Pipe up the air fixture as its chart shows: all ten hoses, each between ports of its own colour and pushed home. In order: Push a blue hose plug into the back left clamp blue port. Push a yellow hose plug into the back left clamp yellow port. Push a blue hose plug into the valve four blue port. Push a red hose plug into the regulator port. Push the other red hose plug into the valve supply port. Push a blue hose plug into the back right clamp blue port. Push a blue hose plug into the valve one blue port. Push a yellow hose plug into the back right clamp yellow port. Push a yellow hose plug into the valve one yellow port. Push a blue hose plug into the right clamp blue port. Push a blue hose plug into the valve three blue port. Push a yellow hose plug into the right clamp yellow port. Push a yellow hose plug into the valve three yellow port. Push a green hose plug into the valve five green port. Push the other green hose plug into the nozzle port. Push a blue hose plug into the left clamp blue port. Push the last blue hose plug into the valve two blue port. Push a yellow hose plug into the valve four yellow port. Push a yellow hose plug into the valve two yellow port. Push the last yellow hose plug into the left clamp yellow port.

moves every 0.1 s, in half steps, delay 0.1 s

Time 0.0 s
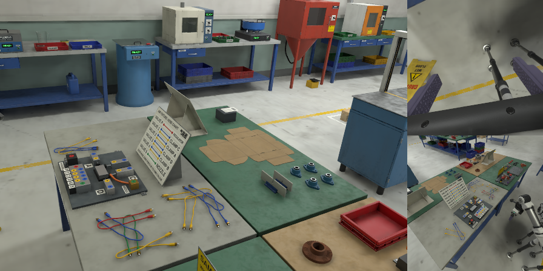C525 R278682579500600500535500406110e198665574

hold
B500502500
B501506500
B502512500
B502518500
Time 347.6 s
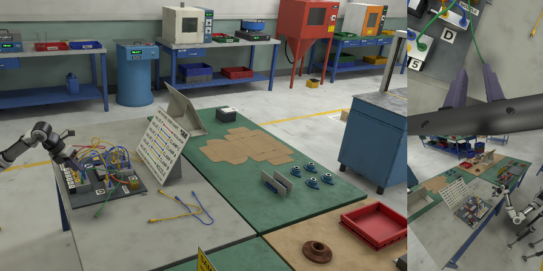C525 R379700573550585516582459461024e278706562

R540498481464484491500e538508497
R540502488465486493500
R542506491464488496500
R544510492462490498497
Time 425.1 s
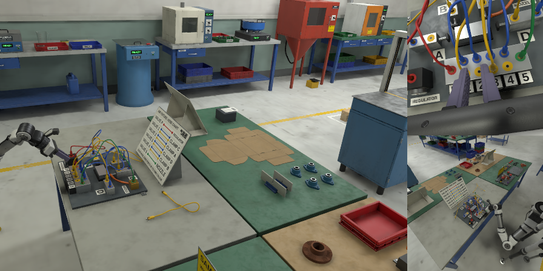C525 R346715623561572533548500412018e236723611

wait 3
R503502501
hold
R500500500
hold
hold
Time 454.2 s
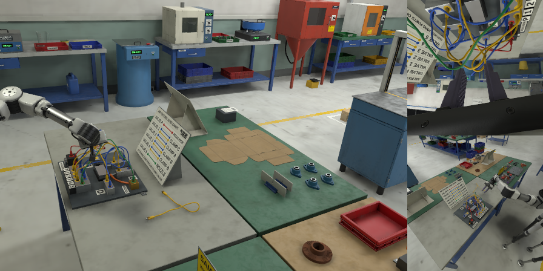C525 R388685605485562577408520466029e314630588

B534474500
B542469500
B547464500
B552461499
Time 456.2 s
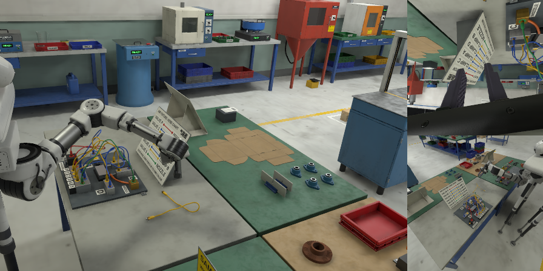C525 R475685581485562577408520467029e399630564

R499520509497496508500
R500544520495494513500
R500572530491490519500
R499586535490486522500e542540491
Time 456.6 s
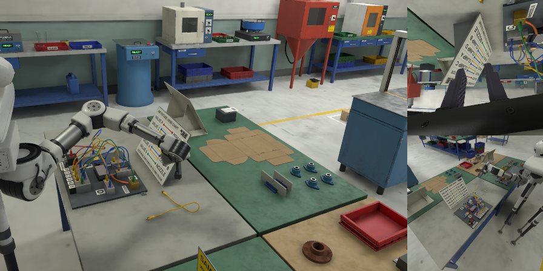C525 R475693584478563574408512462029e403635564

R497594540489480520500e548536485
R495592541492476512500e546548485
R495592541496470506500e540568488
R495592541499468503500e540574486
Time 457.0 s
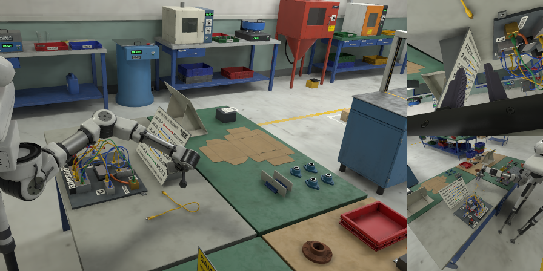C525 R474710591461564566414500449029e412645562

R496590538500468500500
R494592537499470498500
R490594532499480498500
R486592530
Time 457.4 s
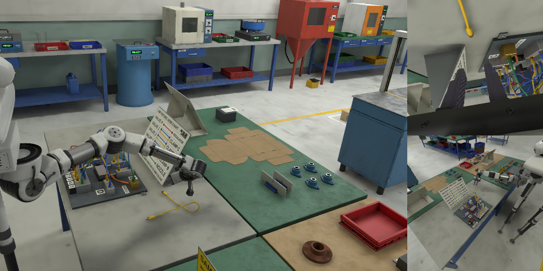C525 R473728599447564555427499431029e419661558

R483574522502500499500
R484552518
R489528509
hold
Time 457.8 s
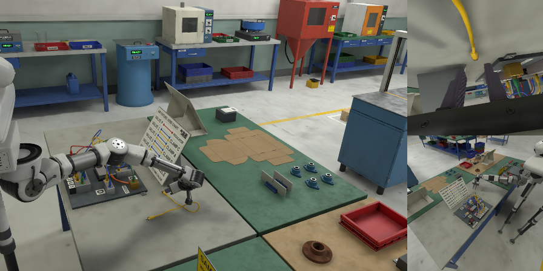C525 R469742603446564555428500430029e419668558

hold
hold
R497502503500500500494
R493508509500502500500e497496503
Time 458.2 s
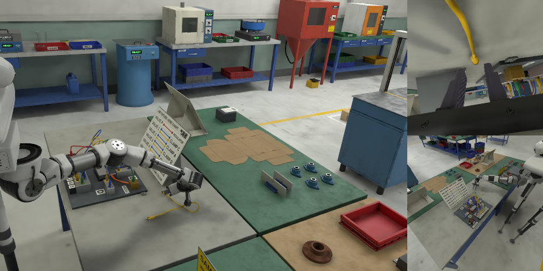C525 R469743604447564555428500431029e418668558

R486516514
R483518516500504500500
R483522516
R485522517
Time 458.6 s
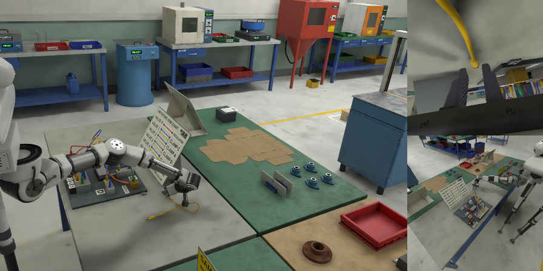C525 R466746607448564556426500432023e416669560

R488518514
R493512509
R496506506
hold
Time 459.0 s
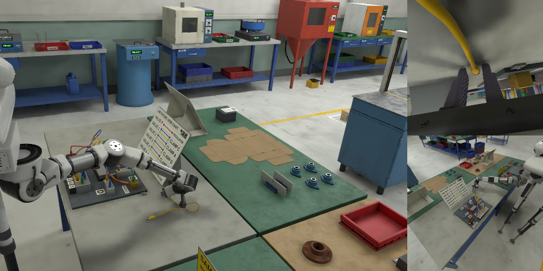C525 R464749609448564556427500432023e415671560

R500500500
R499500498500500500478
hold
R500500500
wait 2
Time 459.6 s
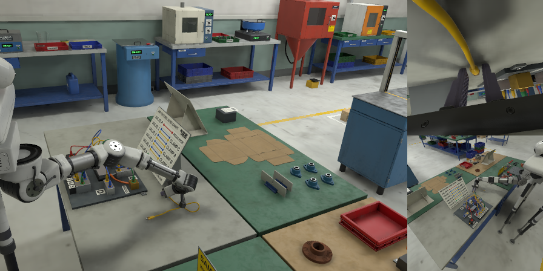C525 R464749609448564556427500432013e415671560

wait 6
R500502500
hold
hold
R501480497500502500500
R504454494500504500500
R510422487500508500500
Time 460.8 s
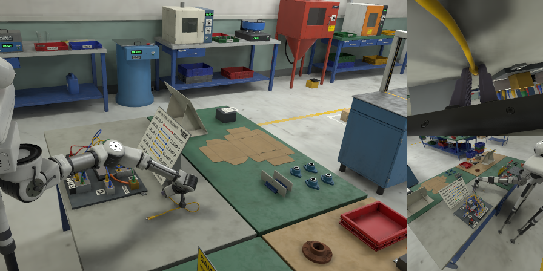C525 R465745608449564557425500433012e414668562

R516406480500510500500e488430512
R522398474500514500500e488422507
R522400469502516499500e489426505
R525406461504520500500e487434501
